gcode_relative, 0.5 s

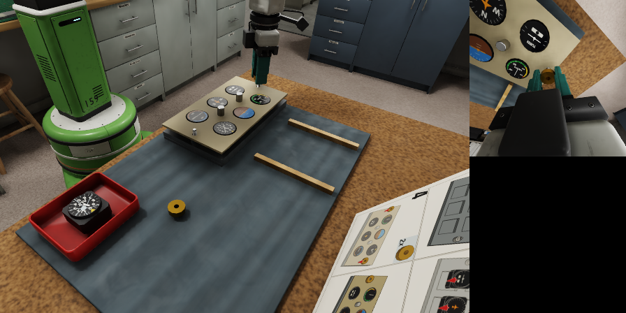R 749 -18 78, 0 0 -100, -66 75 0, 28. Camera 1037 -670 421, -35 66 -66, 87 50 4

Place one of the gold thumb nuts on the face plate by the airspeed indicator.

G91 G1 X-0.6 Y0.4 Z-3.4 A0.0 B0.0 C0.0 S0.4
